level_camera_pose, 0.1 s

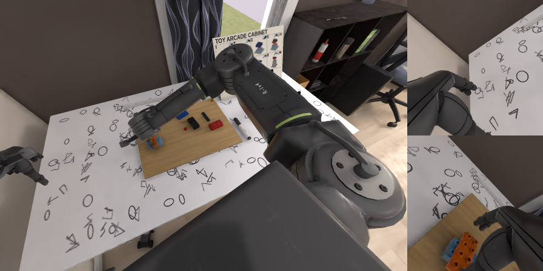R -223 516 351, 1 100 0, -46 1 89, 81, tips 12 -8 104, 20 86 105, 5 87 105, -9 34 55, -18 33 50. L -441 383 160, 0 100 0, 68 0 -73, 81, tips 12 8 104, 20 -86 105, 5 -87 105, -9 -34 55, -18 -33 50. Base. Head -33 55. Camera 1286, 0 82 58, 100 0 0
R444629338501600500454501589081t500500500i500500500m500500500r500500500l500500500 L390596290500600500568500427081t500500500i500500500m500500500r500500500l500500500 B500500500 E500500

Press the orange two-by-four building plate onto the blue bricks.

R444633338500600500453500589081t500500501i500500501m500501500l500500499 Li500501500
